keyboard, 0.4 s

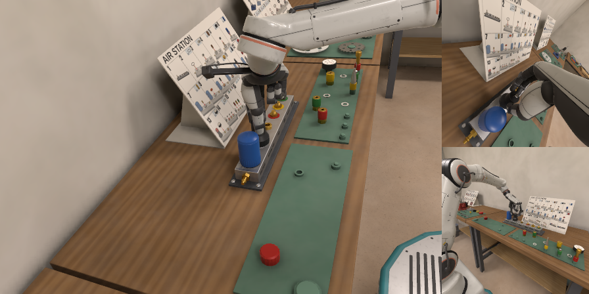R 28 497 777, 0 100 0, 1 0 100, 35, tips 21 39 176, 34 95 178, 9 95 178, -14 61 79, -31 59 72. Base. Camera 598, -8 58 81, 99 13 0

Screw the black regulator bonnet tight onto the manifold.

> q11 z3 middle 0 1 0 ring 0 -2 10 little 1 -4 9
